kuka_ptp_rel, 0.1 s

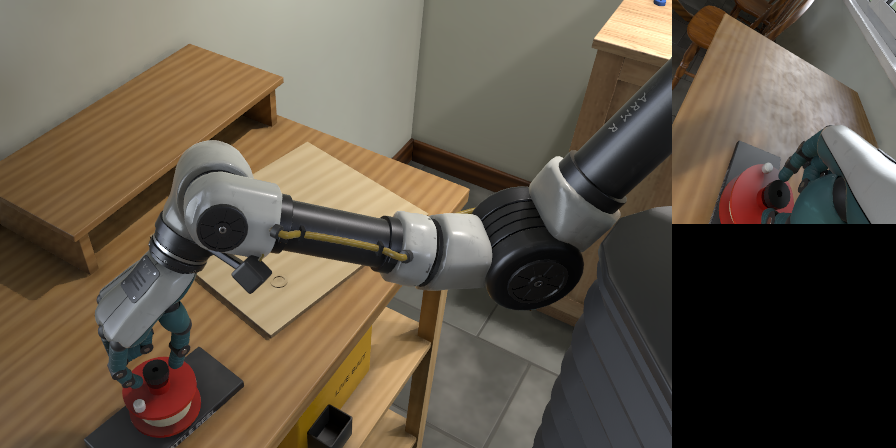R joints 26 0 86 17 -78 -27, 566 -177 910, 0 0 -100, 88 48 0, 18, tips 16 24 125, 15 69 125, 7 44 70, -10 42 62, -21 41 56. Torso joints 435. Camera 433 301 1548, -9 -73 -68, -99 12 1

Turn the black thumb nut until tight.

GRIP(12.3)
SET_thumb({thumb_x -5.0, thumb_y 3.8, thumb_z 0.0})
SET_index({index_x 5.3, index_y -2.9, index_z 0.1})
